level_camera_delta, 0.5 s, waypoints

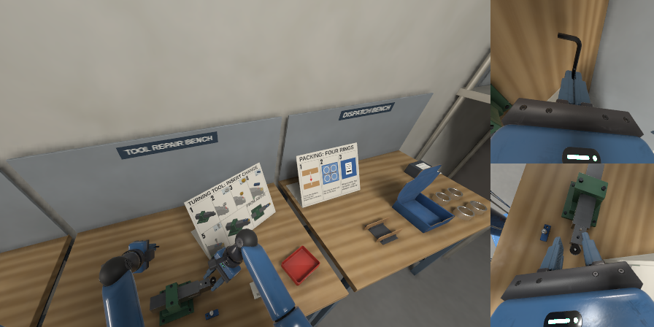R -123 757 273, -57 78 -25, -66 -24 71, 38. L -374 724 379, -5 73 68, -6 -68 73, 6. Base. Camera 860, 0 62 79, 100 0 0

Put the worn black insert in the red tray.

R500498514467544501500 L500500500500500500494 B500500500
